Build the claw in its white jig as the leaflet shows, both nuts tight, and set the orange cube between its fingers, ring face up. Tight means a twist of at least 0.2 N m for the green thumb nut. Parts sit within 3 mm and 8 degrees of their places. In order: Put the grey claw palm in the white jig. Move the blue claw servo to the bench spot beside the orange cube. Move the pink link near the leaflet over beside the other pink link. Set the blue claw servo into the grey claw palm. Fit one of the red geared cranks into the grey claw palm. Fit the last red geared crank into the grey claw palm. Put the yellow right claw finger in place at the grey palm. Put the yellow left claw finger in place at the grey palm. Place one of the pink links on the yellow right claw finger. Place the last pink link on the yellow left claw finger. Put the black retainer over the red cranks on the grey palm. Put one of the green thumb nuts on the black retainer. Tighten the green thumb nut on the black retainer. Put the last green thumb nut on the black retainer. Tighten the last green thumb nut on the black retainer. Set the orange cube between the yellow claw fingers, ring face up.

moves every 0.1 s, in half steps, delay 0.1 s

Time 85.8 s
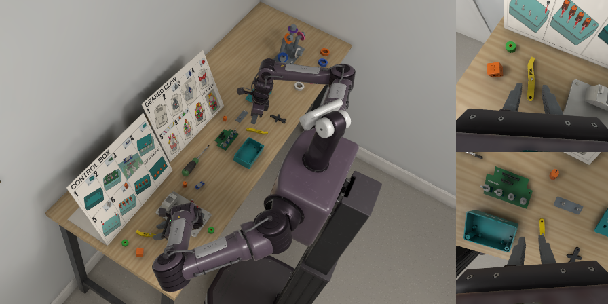C552 R578891599499600500510500599024e647801580 L486909460442581511519500598036e504816384

R517524527
hold
hold
R502498496
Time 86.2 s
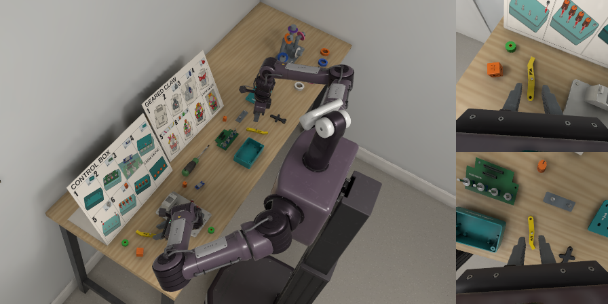C552 R581895604500600499510501599024e646802580 L486909460442581511519500598036e504816384

hold
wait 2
R499498496
hold
R499496496
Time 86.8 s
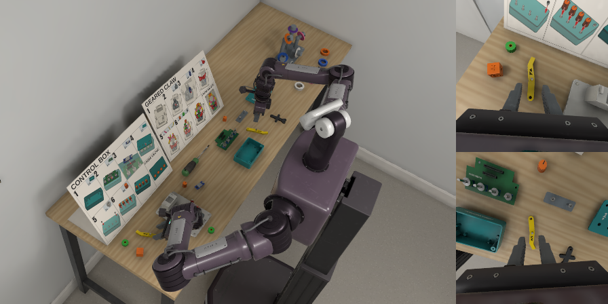C552 R581895604500600500510500599024e646802580 L485909460442581511519500598036e504816384

hold
hold
L493508498501498502500
L489518499
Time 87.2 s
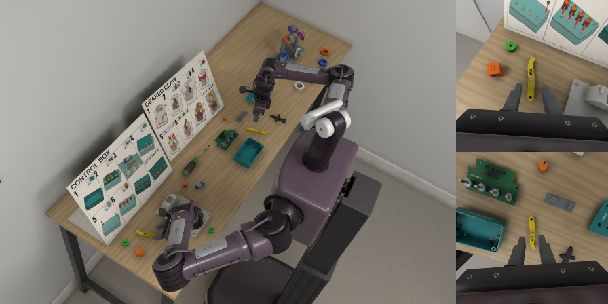C552 R581895604500600500510500599024e646802580 L485909460442581511519500598036e504816384

L492522496
L497522497
L499518498
L502512499
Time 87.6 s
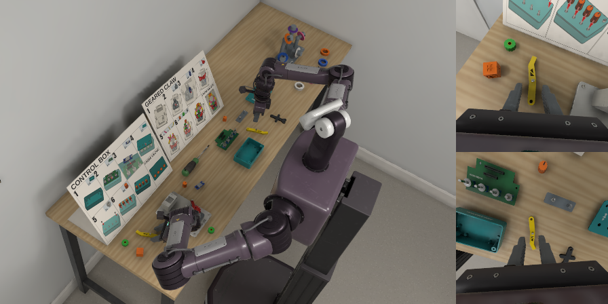C552 R580895604500600500510500599024e646802580 L484914460442581511518500598036e504817386

L500506497
hold
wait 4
L500498497
hold
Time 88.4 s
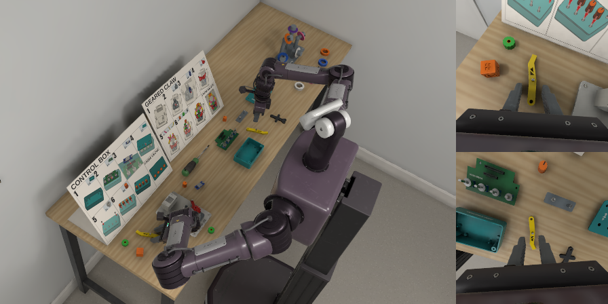C552 R581895604500600500510500599024e646802580 L483915460442581511518500598036e504817386

hold
L500500497502500499464
hold
hold
hold
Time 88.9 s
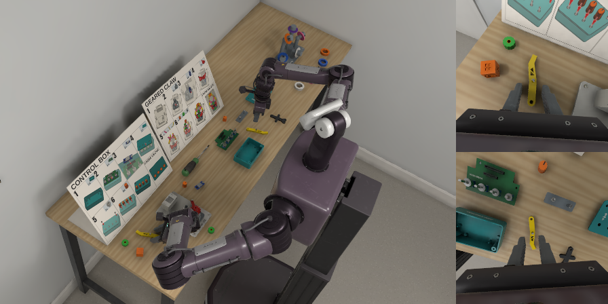C552 R581895604500600500510500599024e646802580 L483915460442581511518499598036e504816386

hold
hold
hold
hold
L502496496
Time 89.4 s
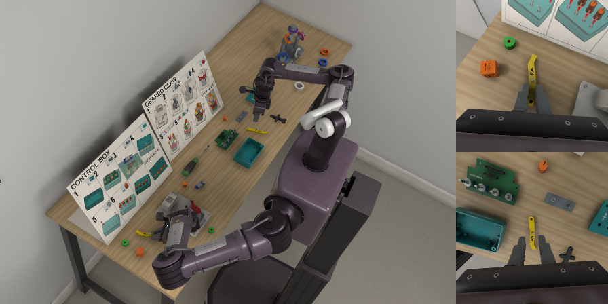C552 R581895604500600500510500599024e646802580 L483915460442581511518499598012e504816386

L503484497e497492503
L504468502
L518458509
L533454517
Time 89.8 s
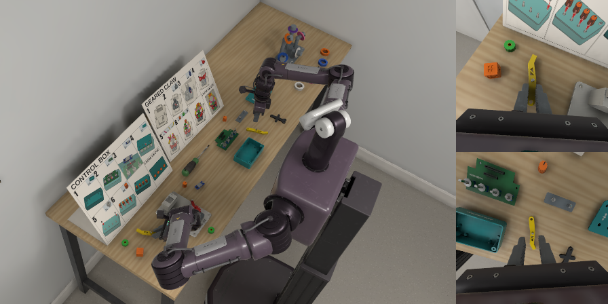C552 R580895604500600500510500599024e646802580 L484910461442581512518499598012e504815385

L550456529
L559460536498500501500
L550470531
L536480524e495524559
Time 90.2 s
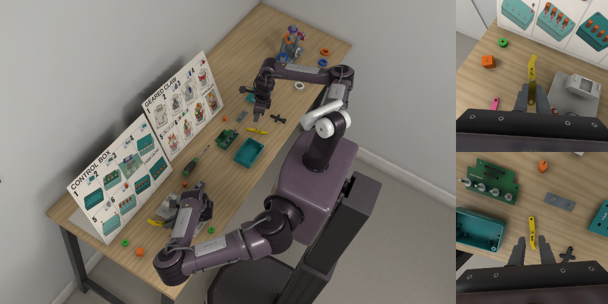C552 R581895604500600500510500599024e646802580 L496901468442581512519499598012e505824393

L531486524500500500500e481486571
L531486524502502499500e466428596
L527486517500500500500e467406606
L526482522e485418609
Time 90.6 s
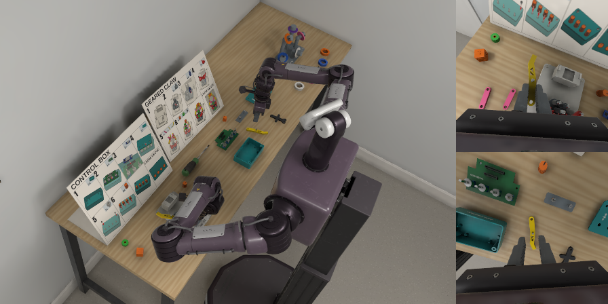C552 R580895604500600500510500599024e646802580 L502898473442581513520499598012e499812412

L538480549e506426631
L542480572e525430641
L530488579e536446618
L516500575e535462588
